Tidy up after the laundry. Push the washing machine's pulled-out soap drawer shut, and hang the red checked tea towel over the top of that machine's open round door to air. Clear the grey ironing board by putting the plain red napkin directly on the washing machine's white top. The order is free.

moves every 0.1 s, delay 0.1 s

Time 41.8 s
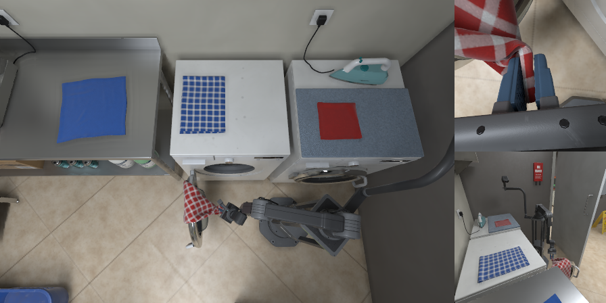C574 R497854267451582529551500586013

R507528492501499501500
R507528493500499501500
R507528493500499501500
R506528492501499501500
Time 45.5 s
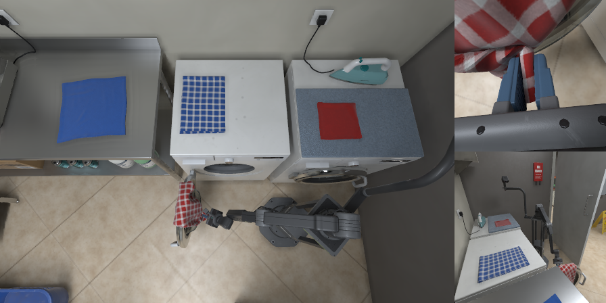C574 R470869260432568527536500593013

hold
hold
hold
hold
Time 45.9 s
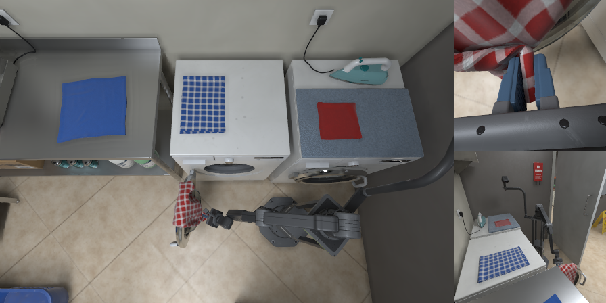C574 R470869260432568527536500593013

hold
hold
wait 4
R500500500500500500534
R500500500500500501540
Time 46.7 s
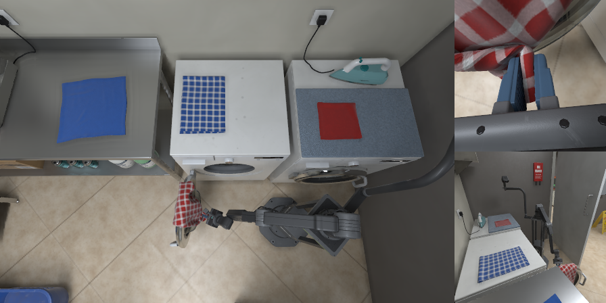C574 R470869260432568527536500593013

R500500500500500501540
R500500500500500500540
R500500500500500500540
R503498500500500500540
R516491499499503498540
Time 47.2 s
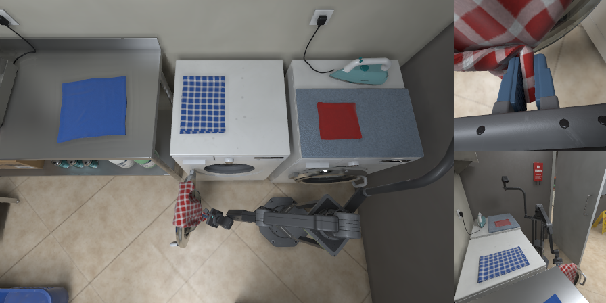C574 R470869260431568527536500593013

R529483499498505496540
R535477499498506494540
R535472501497507494540
R530465505497508495540
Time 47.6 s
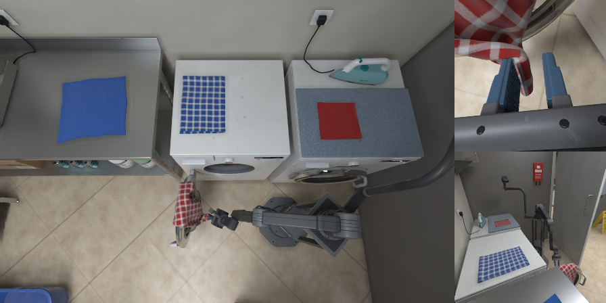C574 R482861260438573529543500590037

R524458511499509497540
R516452515500510498540
R510449517499510499534
R507448519499510499500
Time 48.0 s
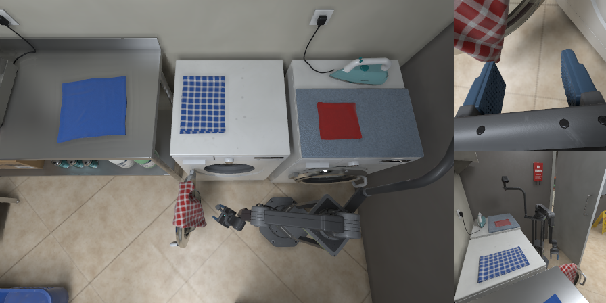C574 R491843264445576535554500584073

R507448520500510499500
R507447519500510499500
R507447519500510500500
R507447519500510500500
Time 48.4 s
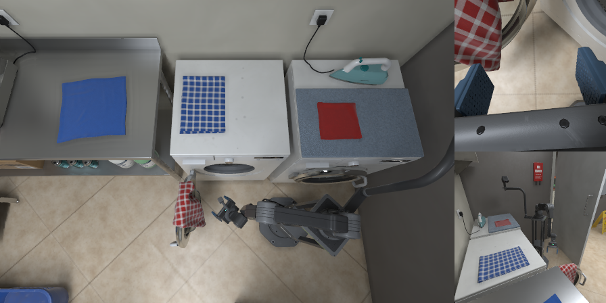C574 R494823271450576541564500577094

R506450518500510499500
R504467512500507499500
hold
hold
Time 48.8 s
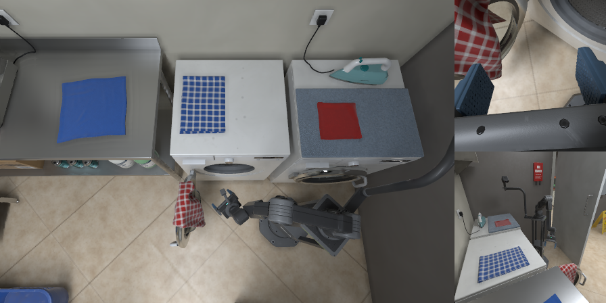C574 R497804278456577547573500568094

hold
R502478508500504500500
R506456516500508500500
R508448520500510500500
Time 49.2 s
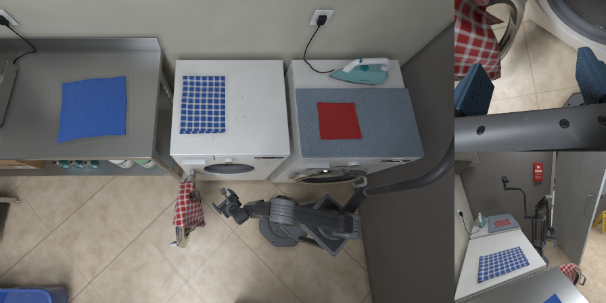C574 R497798281458577548576500565094

R510450521500510499500
R512452525499511499500
R515455529500511500500
R518461532500513500500
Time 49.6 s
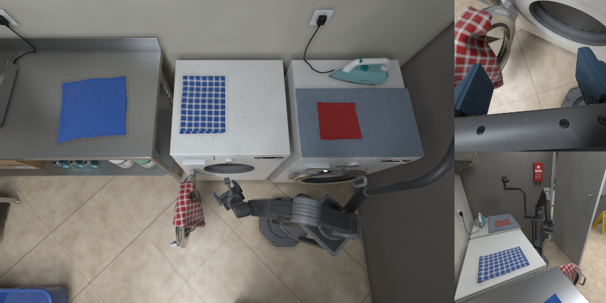C574 R502777290467578553585500553094

R520466534500515499500
R522472536500516499500
R523476537500518500500
R525481539501519500500
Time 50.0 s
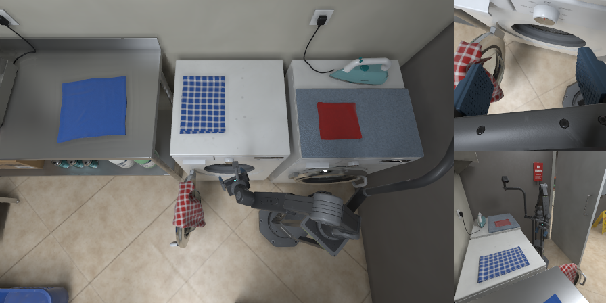C574 R509764303477578558593500536094

R527484541501519500500
R530488543501519500500
R532491544500519500500
R535493544500519500500
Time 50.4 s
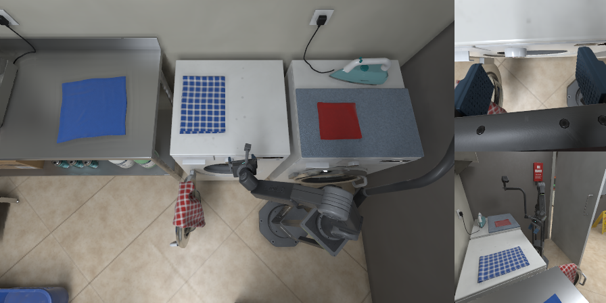C574 R522757323496578563600500506094

R537494542500518499500
R539495540501518499500
R541495538501517500500
R541497534500517500500
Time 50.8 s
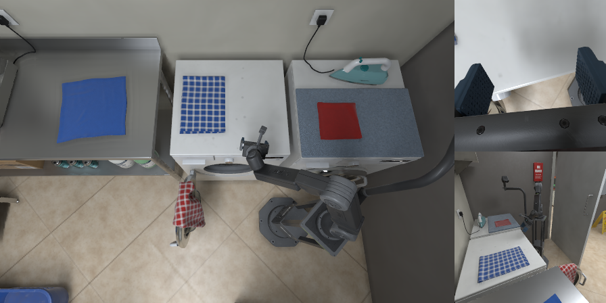C574 R538754341513578561598500479094

R540497531500518500496
R538498528501518500500
R538498525501518500494
R539499524500519499500
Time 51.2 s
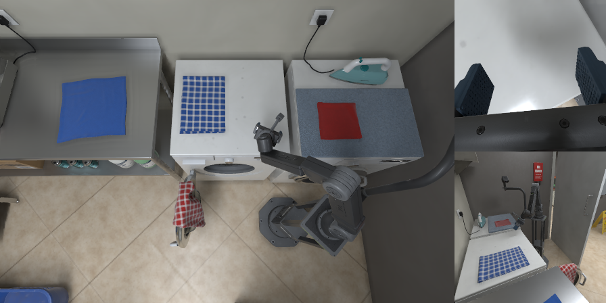C574 R555753354528578556589500455088

R540500523500519499497
R541500522500519500500
R542500522500518500497
R544500522500518500500
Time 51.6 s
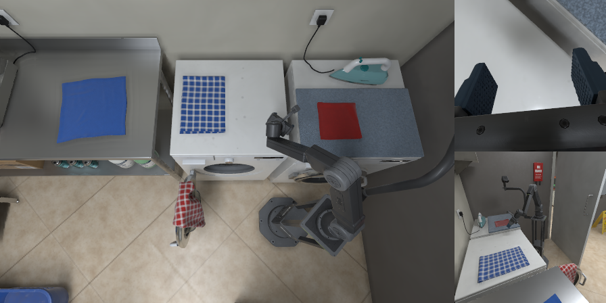C574 R572753364543578546573500432082

R546501521501519500500
R547501521500519499500
R547501521500518499495
R547501520500518500500
